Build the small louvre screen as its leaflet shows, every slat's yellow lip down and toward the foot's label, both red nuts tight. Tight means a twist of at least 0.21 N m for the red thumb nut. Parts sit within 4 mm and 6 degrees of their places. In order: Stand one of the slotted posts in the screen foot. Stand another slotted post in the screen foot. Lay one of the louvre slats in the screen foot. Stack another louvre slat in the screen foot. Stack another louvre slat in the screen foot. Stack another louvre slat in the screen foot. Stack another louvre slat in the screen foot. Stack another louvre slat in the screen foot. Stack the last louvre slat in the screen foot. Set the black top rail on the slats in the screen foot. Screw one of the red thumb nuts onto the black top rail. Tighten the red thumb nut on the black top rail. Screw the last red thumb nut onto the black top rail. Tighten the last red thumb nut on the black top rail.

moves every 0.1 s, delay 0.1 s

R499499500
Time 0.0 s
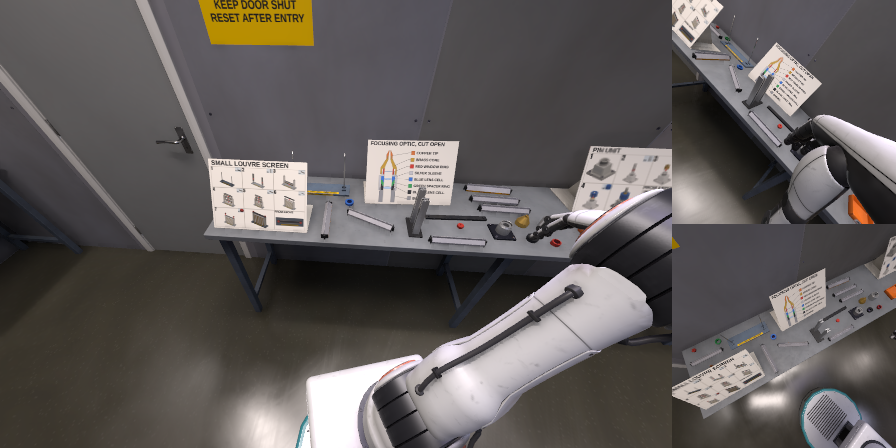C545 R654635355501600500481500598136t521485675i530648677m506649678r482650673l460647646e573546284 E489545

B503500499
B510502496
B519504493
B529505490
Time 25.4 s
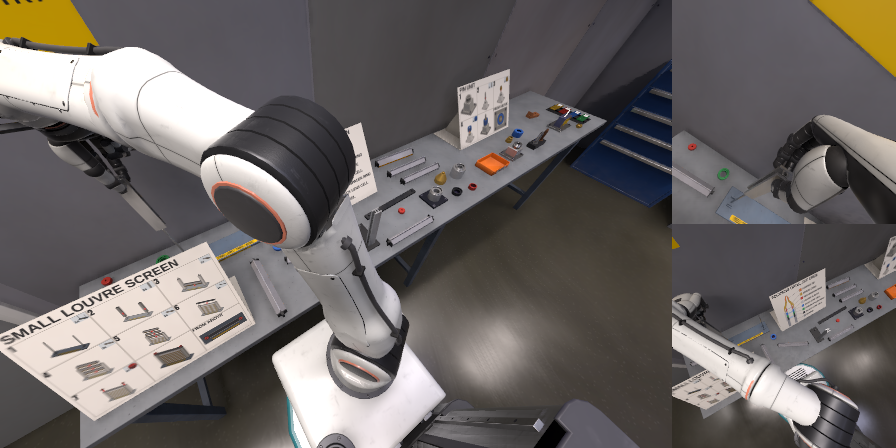C552 R372597358502600499445501583015t521548676i534584677m509583677r486561579l469560572e488536290 E466552

R501499499
R501500499
R502501500
R502501501
R502501500
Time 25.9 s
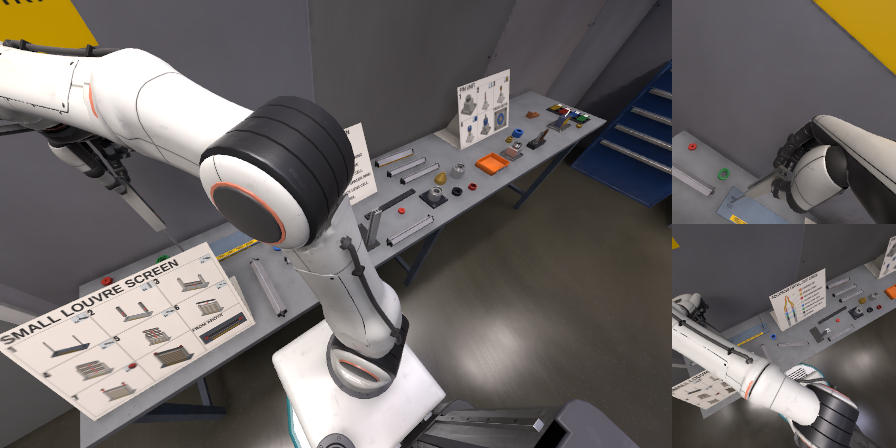C552 R372598358502600499445501583015t521548676i534584677m509583677r486561579l469560572e488536290 E466552

R502502499
R502502500
R501502500
R501501500
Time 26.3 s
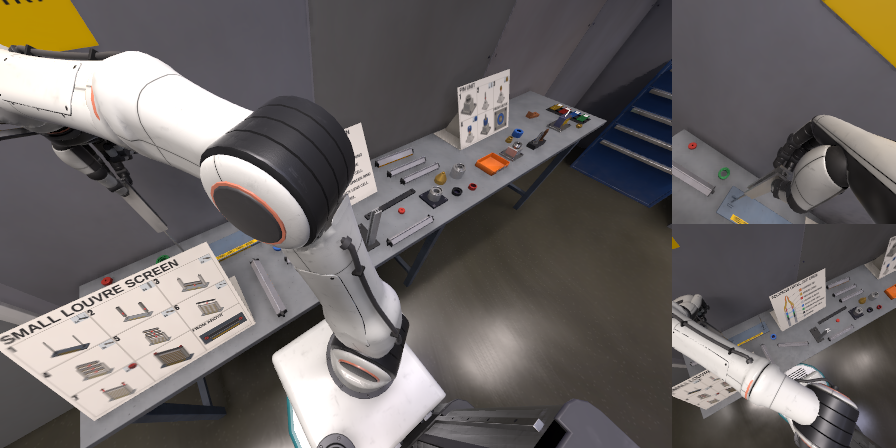C552 R372599358502600499445501583015t521548676i534584678m509583677r486561579l469560572e488536290 E466552

R502501500
R502500500
hold
R502499499
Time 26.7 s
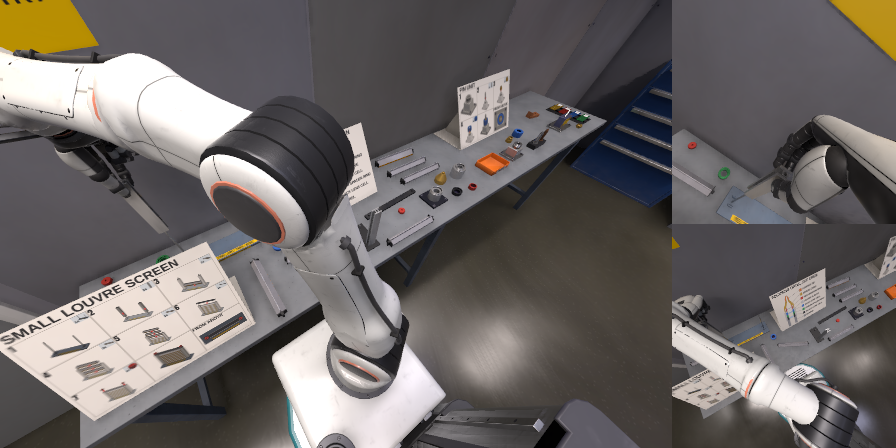C552 R372600358502600499445501583015t521548676i534584678m509583677r486561579l469560572e488536290 E466552

hold
hold
hold
R502499500
R502501500
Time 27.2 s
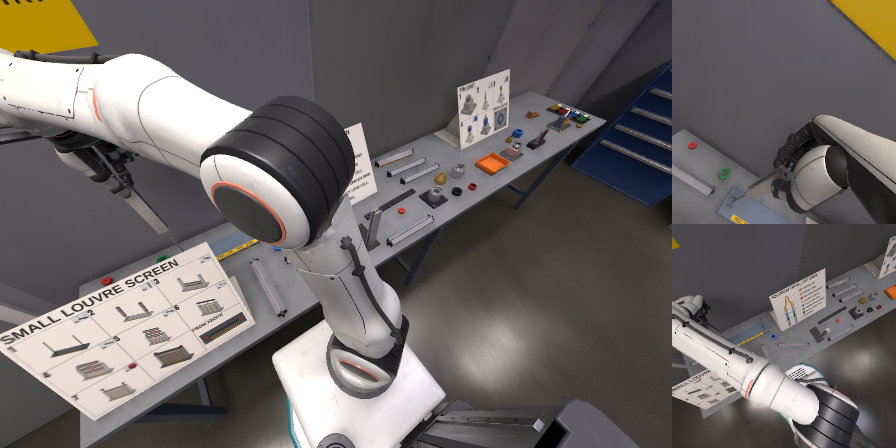C552 R372601358502600499445501583015t521548676i534584678m509583677r486561579l469560572e488536290 E466552

R502503500
R502506500
R501508500
R500510499
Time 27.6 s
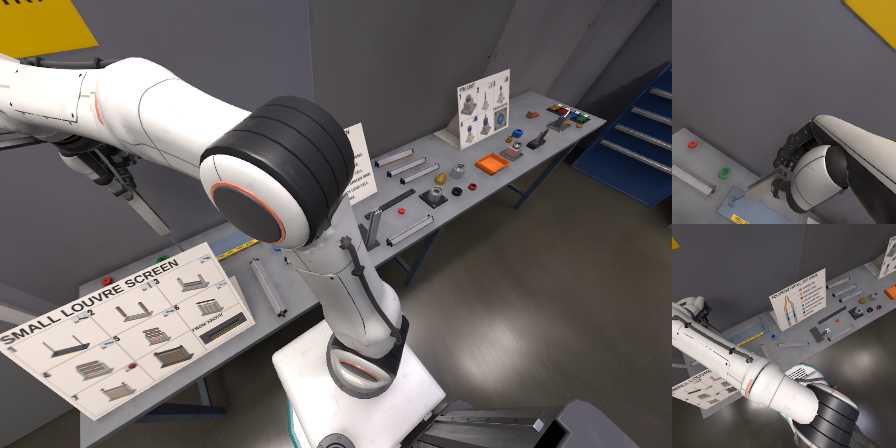C552 R372604358502600499445501583015t521548676i534584678m509583677r486561579l469560572e488536290 E466552

R501512499
R502513500
R502512500
R502512499t502517495m499488494
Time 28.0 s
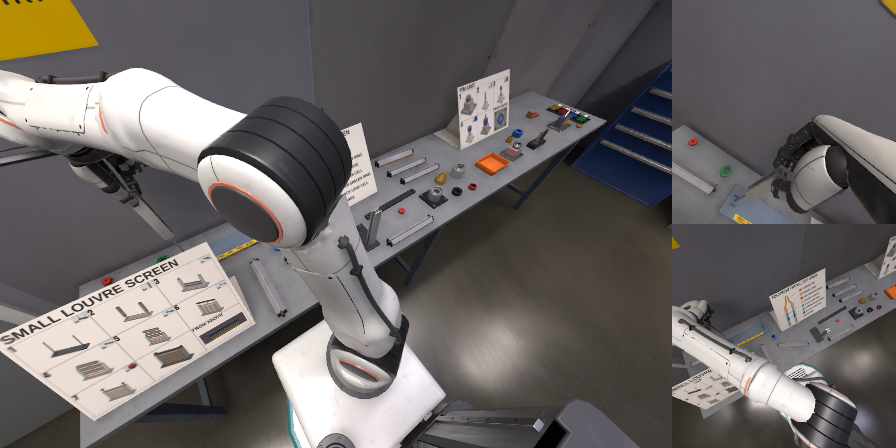C552 R371609358502600499445501583015t521548676i534584678m509583677r486561579l469560572e488537291 E466552

R502513499
R501511500
R502512500
R502512500
